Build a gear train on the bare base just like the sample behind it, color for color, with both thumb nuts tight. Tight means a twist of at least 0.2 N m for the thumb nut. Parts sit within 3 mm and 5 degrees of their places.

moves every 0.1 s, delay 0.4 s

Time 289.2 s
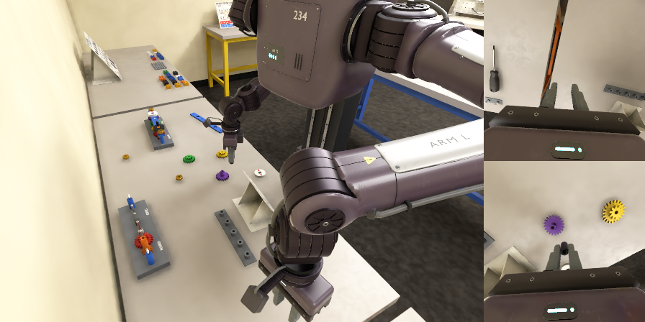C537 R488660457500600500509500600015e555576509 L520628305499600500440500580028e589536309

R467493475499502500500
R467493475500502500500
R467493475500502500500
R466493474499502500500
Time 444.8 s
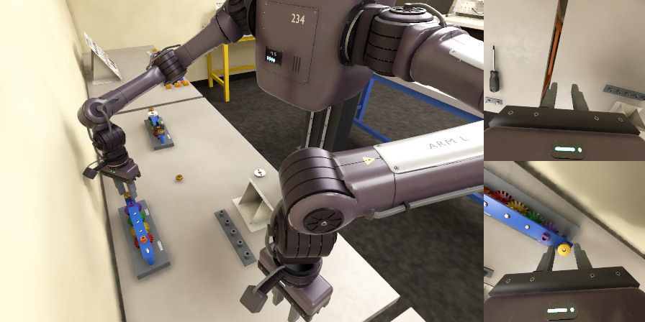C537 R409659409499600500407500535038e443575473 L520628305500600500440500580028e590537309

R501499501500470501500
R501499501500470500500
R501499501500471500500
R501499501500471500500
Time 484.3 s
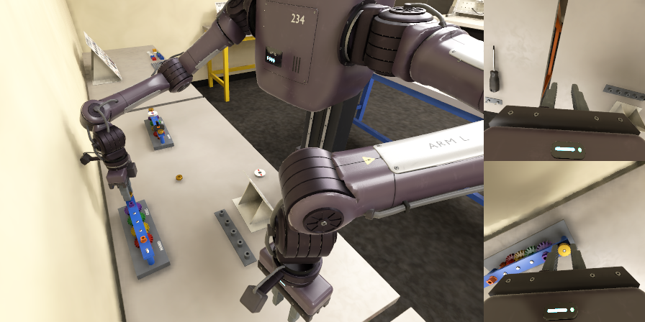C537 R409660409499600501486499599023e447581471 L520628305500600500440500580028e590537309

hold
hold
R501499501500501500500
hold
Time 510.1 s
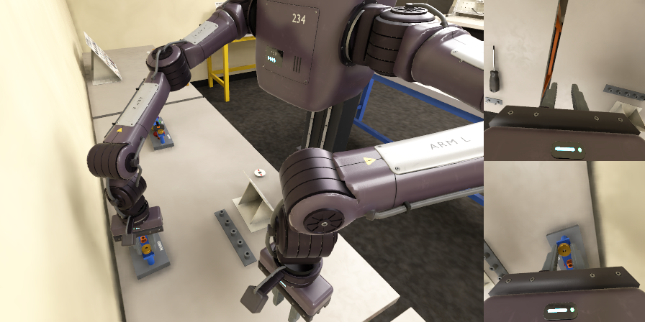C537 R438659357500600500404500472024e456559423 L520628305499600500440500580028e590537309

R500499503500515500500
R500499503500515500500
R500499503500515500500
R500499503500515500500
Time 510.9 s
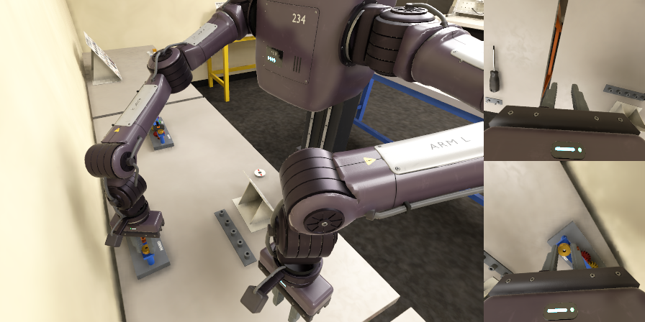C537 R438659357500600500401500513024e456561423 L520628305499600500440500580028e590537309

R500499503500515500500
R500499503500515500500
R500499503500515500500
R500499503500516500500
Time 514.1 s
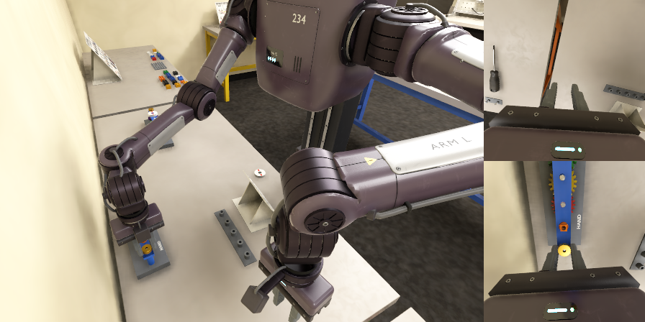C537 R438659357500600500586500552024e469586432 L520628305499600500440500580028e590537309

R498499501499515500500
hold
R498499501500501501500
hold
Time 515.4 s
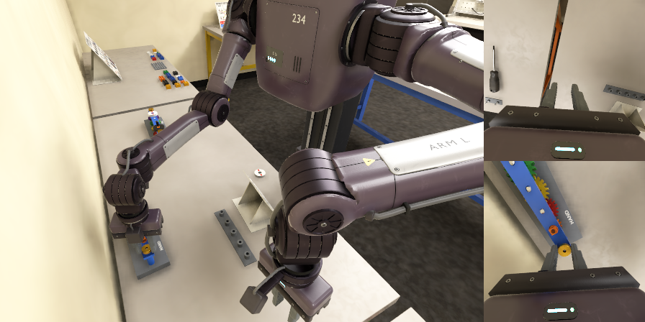C537 R438659357501600501600499510033e479593435 L520629305500600500440500580028e590537309

hold
hold
hold
hold
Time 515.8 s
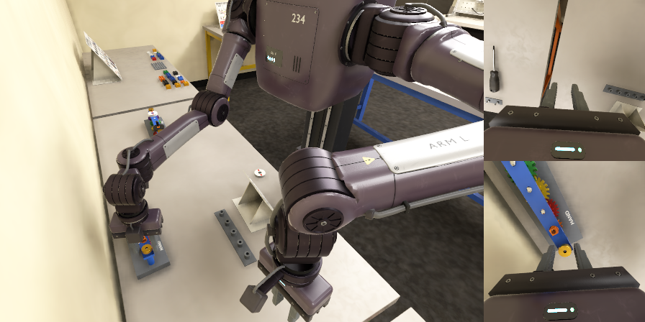C537 R438659357501600501599499510038e479593435 L520628305499600500440500580028e590537309

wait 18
R500499502500493500500
R501499502500481500500
R501499501500473500500
R500499502500470500500
R500499502500470500500
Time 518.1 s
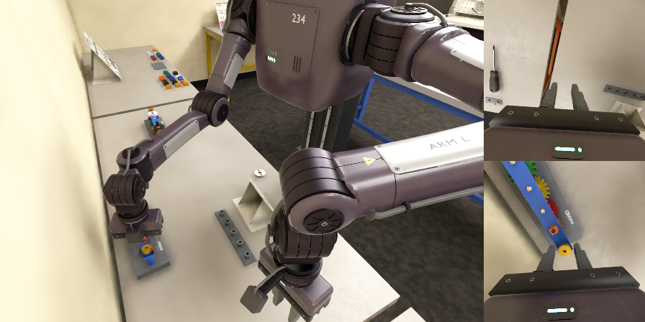C537 R438659357501600501599499515038e478593435 L520628305499600500440500580028e590537309

R500499502500470500500
R501499502500470500500
R501499502500470500500
R500499502500471499500
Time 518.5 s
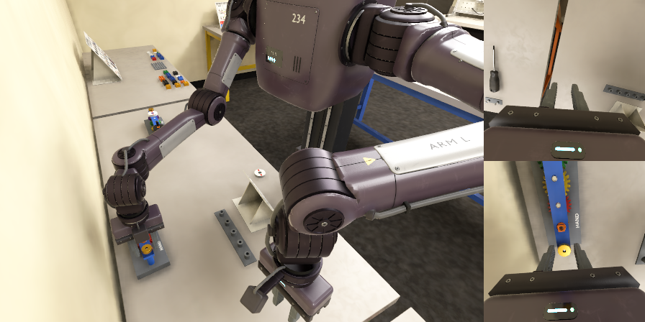C537 R438659357500600501583500556038e476591434 L520628305499600500440500580028e590537309

R500499502500471499500
R501498501500470500500
R501499502500470500500
R501499502500471500500
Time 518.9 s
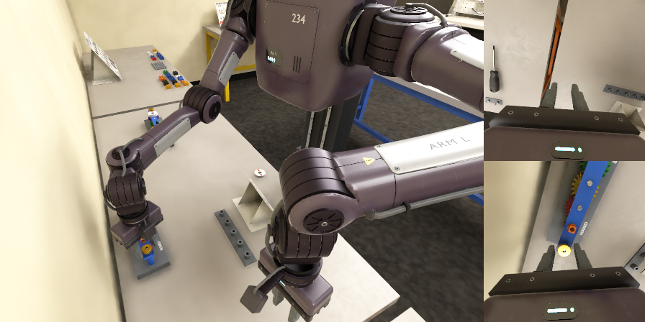C537 R438659357499600501554499584038e473589434 L520628305499600500440500580028e590537309

R501499502500471500500
R500498501499471500500
R500499502500471499500
R501499502500470499500
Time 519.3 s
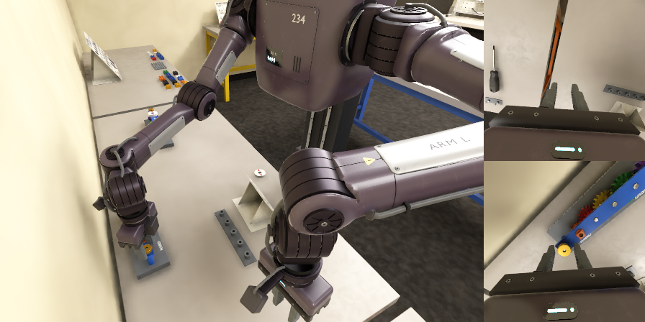C537 R438659357499600501504499600038e469585432 L520628305499600500440500580028e590537309

R501499501500470500500
R500498502500471500500
R501498502500471500500
R501499502500470500500
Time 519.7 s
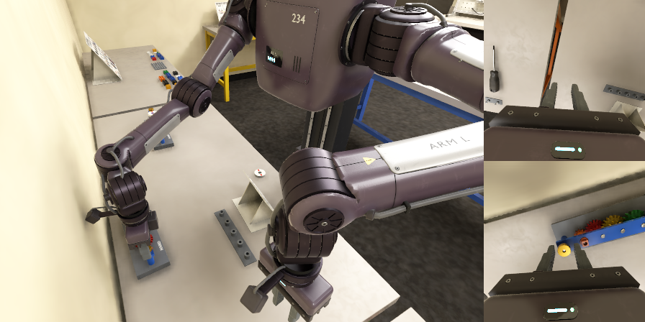C537 R438659357499600500459500591038e466582431 L520628305499600500440500580028e590537309

R501499502500470500500
R500498502500471500500
R501499502500471500500
R501499502499471500500
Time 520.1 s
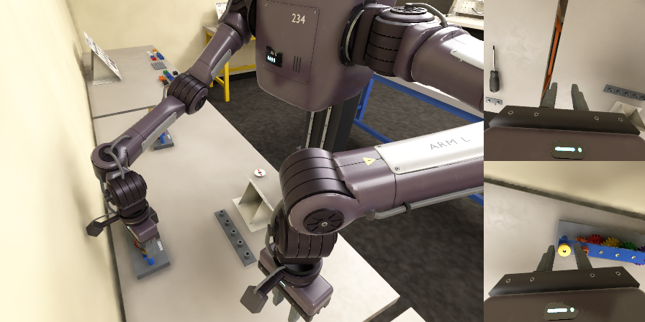C537 R438659357499600500426499567038e464580430 L520628305499600500440500580028e590537309

R501499502499470500500
R500499503500470500500
R500498503500478500500
R500498502500490500500
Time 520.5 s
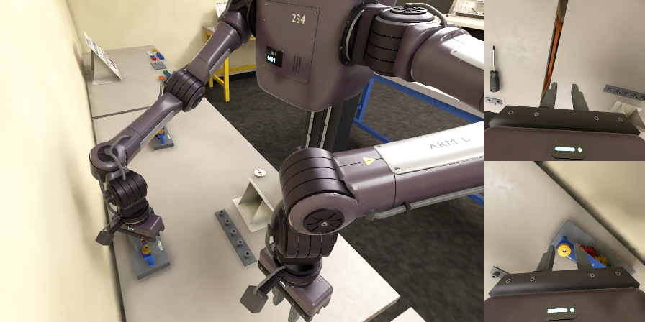C537 R438659357499600499402499522038e462577430 L520628305499600500440500580028e590537309

R501499501
hold
hold
hold
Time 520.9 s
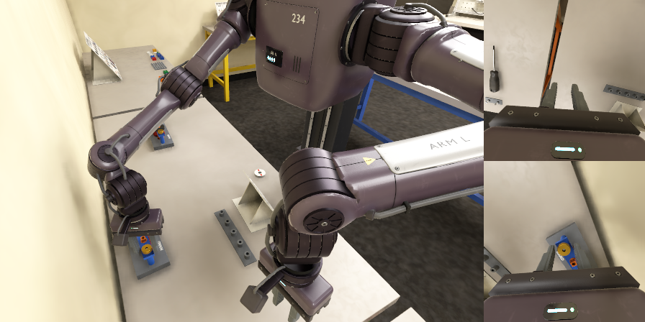C537 R438659357499600499400499490038e460576430 L520628305499600500440500580028e590537309

hold
hold
R501499502500500500496
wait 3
R501499503500500500505
R501499503500500500505
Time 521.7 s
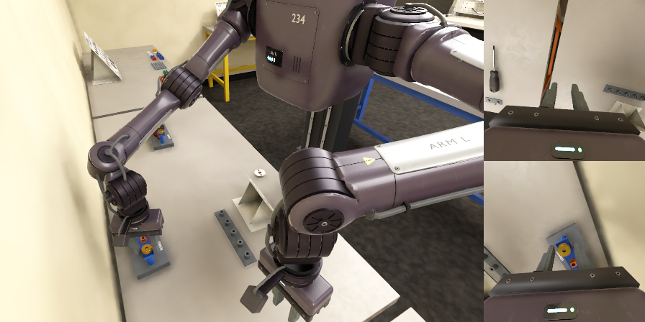C537 R438659357499600499401499490038e461575429 L520628305499600500440500580028e590537309

R501499502500500500505
R501499502500500500505
R501498502499500500505
R501498502499500500505
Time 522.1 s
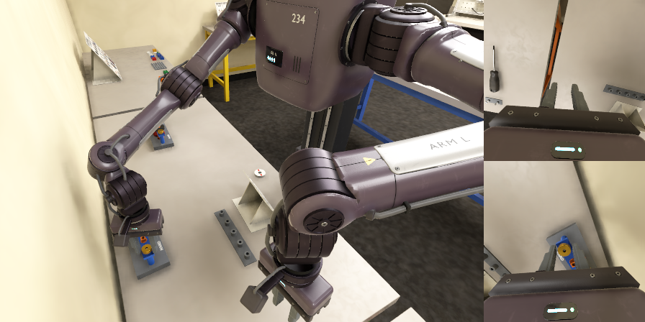C537 R438659357499600500401499490029e461575429 L520628305499600500440500580028e590537309

hold
hold
hold
hold
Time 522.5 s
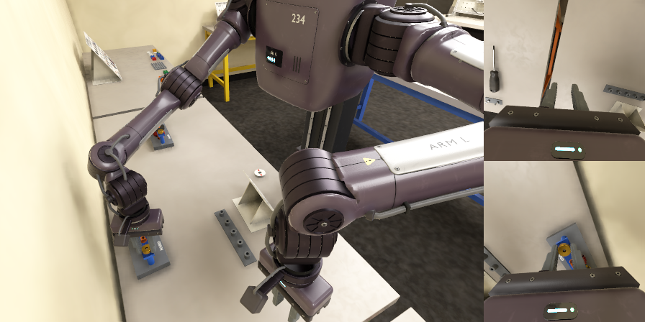C537 R438659357499600499401499490024e460575429 L520628305500600500440500580028e590537309

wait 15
R501498502500509500500
R501498502500525500500
R501498502500535500500
R501498502500538500500
R501498502500539500500
R501498502500538500500
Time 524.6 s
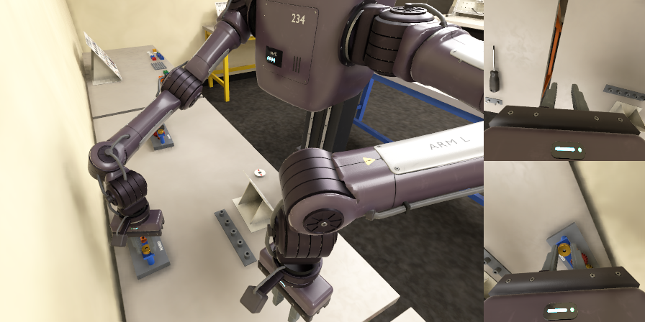C537 R438659357499600499400499508024e461576430 L520629305500600500440500580028e590537309

R501498502500538500500
R501498502499538500500
R501498502499538500500
R501498502500539500500
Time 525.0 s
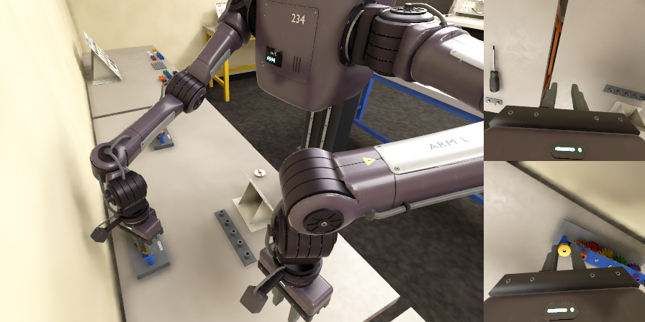C537 R438659357499600500417499556024e463579430 L520628305500600500440500580028e590537309

R501498502500539500500
R501499502500538500500
R500499502500538500500
R500499502499538500500
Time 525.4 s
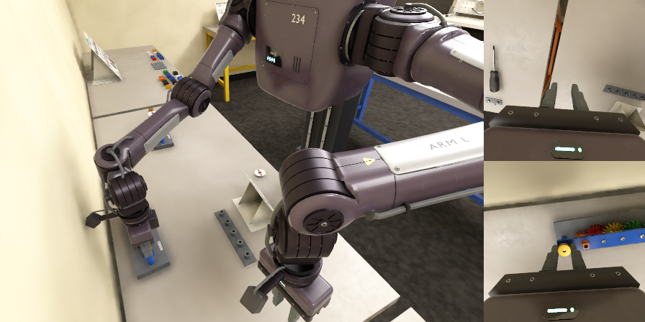C537 R438659357499600500464499593024e466583432 L520628305500600500440500580028e590537309

R500499502500538500500
R500499502500538500500
R500499502499538500500
R500499502500538500500
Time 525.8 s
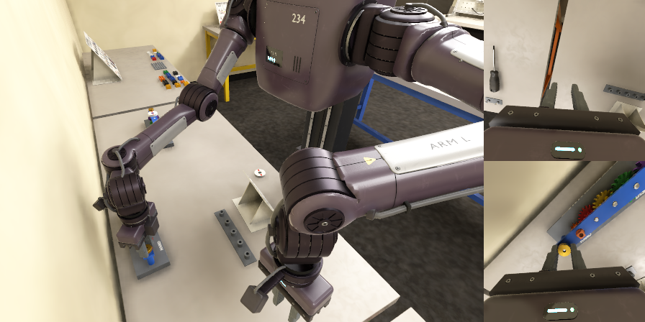C537 R438659357499600501523499597024e471587433 L520628305499600500440500580028e590537309

R500499502500538500500
R500499502499538500500
R500499502500538500500
R501499502500529500500
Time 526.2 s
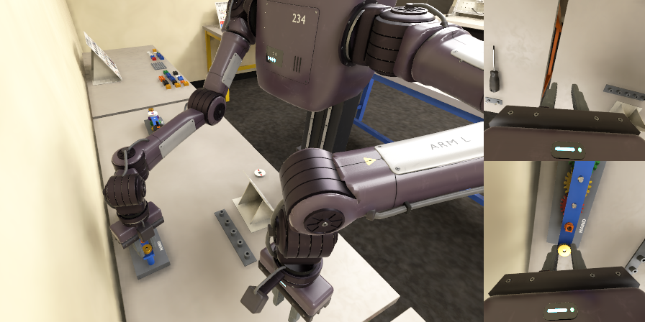C537 R438659357500600501574499568024e476592434 L520629305499600500440500580028e590537309

R501499502500513500500
hold
hold
R501499502500500500515
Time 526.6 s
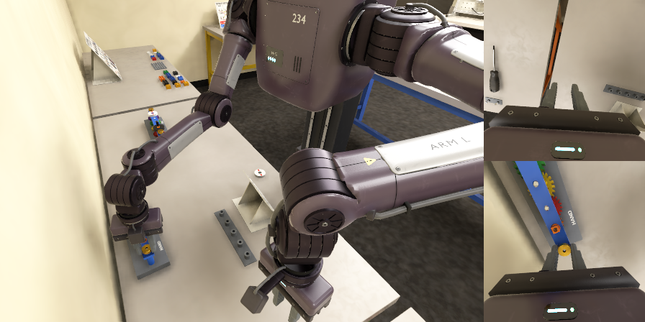C537 R438659357501600501599499516024e481594435 L520629305499600500440500580028e590537309

R501499502500500500514
hold
hold
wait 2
R500499501
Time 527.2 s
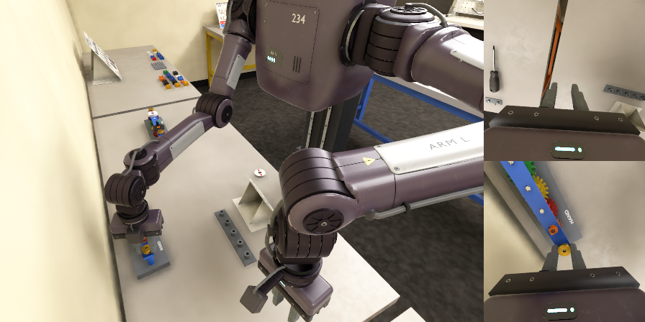C537 R438659357501600501600499510024e481595436 L520628305499600500440500580028e590537309

hold
hold
hold
hold
hold
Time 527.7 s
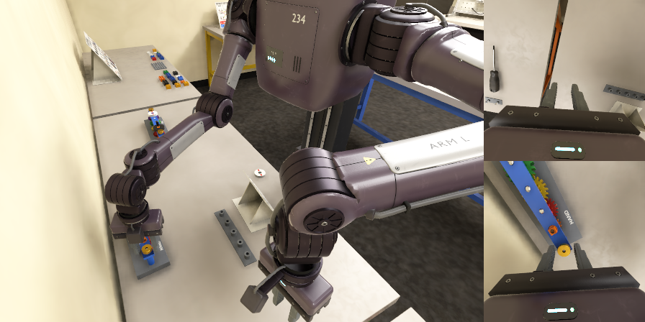C537 R439659357501600501599499510038e481595435 L520628305499600500440500580028e590537309

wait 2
R500499502500493500500
R500499502500481500500
R500499502500473500500
R500499502500470500500
R500499501499470500500
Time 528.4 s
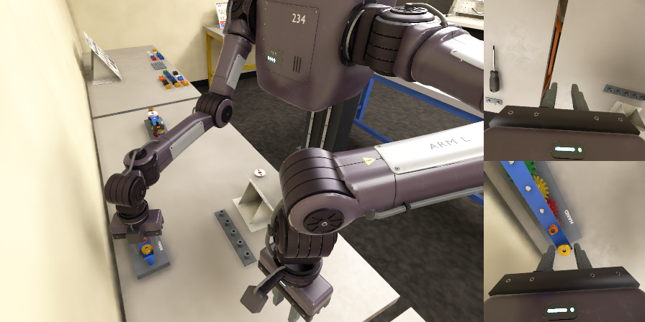C537 R439659357501600501599499512038e481595435 L520628305499600500440500580028e590537309

R501499501499470500500
R501499502500471500500
R500498502500471500500
R500499501500470500500
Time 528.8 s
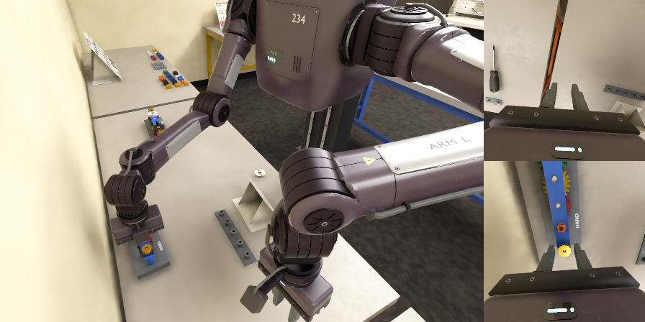C537 R438659357500600501583500556038e479593435 L520628305499600500440500580028e590537309

R500499502500470499500
R500499502500471499500
R501499502500471500500
R501499502500471500500
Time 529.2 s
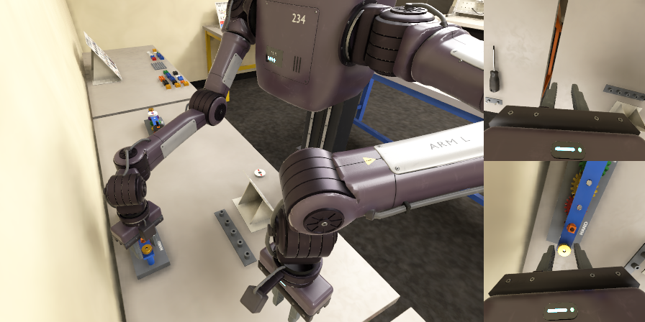C537 R438659357499600501549500587038e476592435 L520628305499600500440500580028e590537309

R501499502500470500500
R500499501500470500500
R500498501500471500500
R501498502500471500500
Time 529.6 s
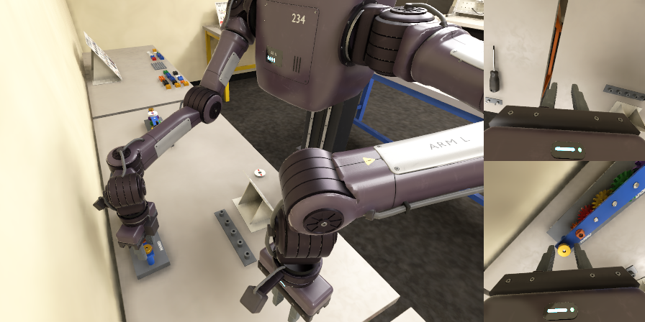C537 R438659357499600501505499600038e473589434 L520628305499600500440500580028e590537309

R501499503500471500500
R501499502500470500500
R501499501500470500500
R500499502500471500500
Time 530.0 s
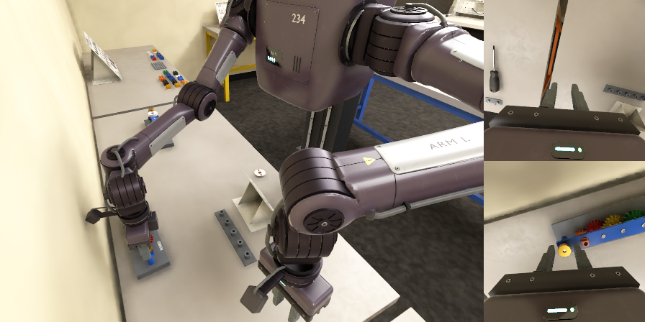C537 R438659357499600500465499594038e470586433 L520628305499600500440500580028e590537309

R500499502500471499500
R500498502500470499500
R501498501500471500500
R501499502500471500500
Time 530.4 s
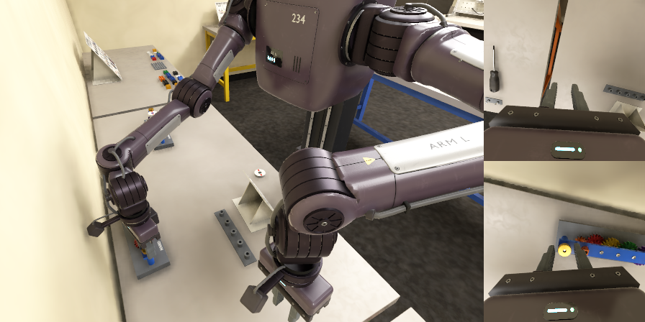C537 R438659357498600500423499564038e466583432 L520628305499600500440500580028e590537309

R501499502500470500500
R500498502500470500500
R501499502500478500500
R501499502499490500500
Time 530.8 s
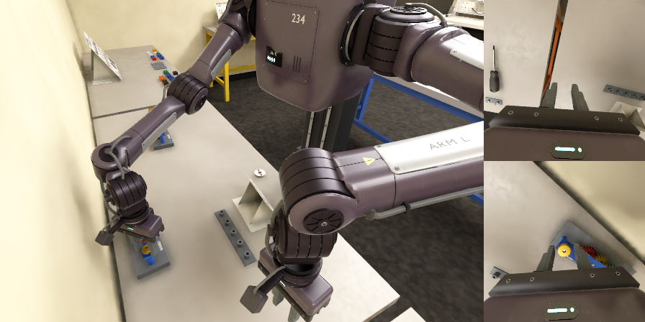C537 R438659357499600500403499522038e463579430 L520628305499600500440500580028e590537309

hold
hold
hold
hold
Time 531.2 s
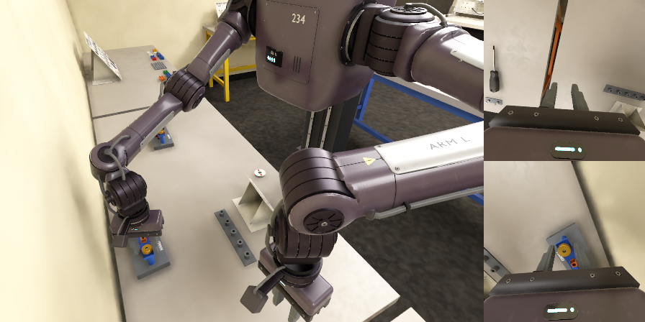C537 R438659357499600499401499490038e462578430 L520629305499600500440500580028e590537309

hold
hold
R501498502500500500496
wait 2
R501499502500500500496
R500499502500500500496
R500499502500500500496
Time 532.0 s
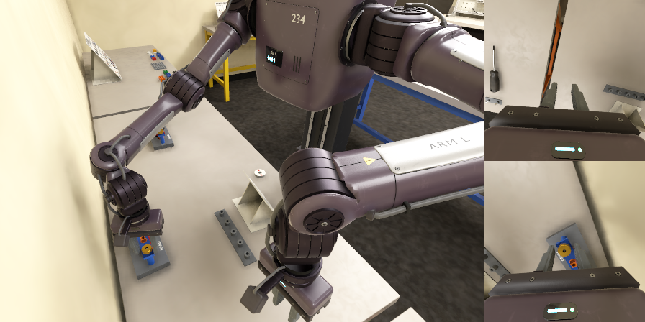C537 R438659357499600499401499490038e462578430 L520628305499600500440500580028e590537309

R501499502500500500496
R501499502500500500496
R501499502500500500496
R501499502499500500496
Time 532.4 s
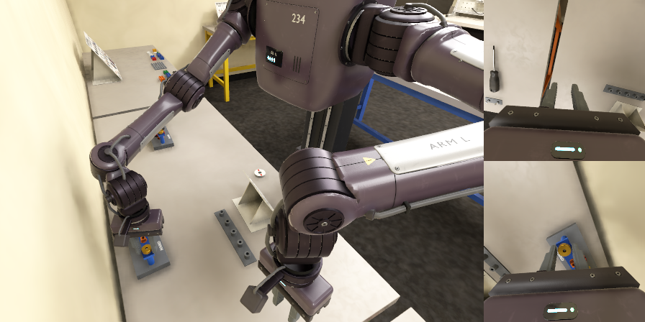C537 R438659357499600499401499490030e462577430 L520628305499600500440500580028e590537309

hold
R501499502500500500496
hold
hold
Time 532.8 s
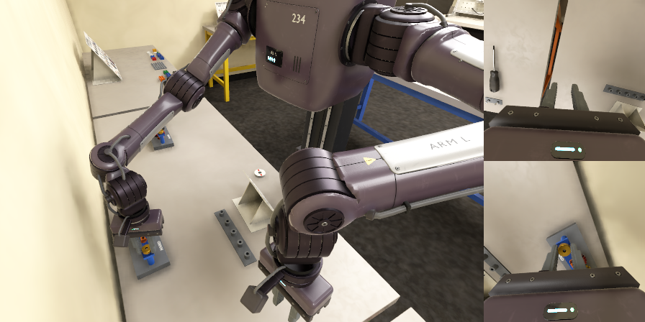C537 R438659357499600500401499490024e462577430 L520628305499600500440500580028e590537309

R501499502500500500505
hold
hold
hold
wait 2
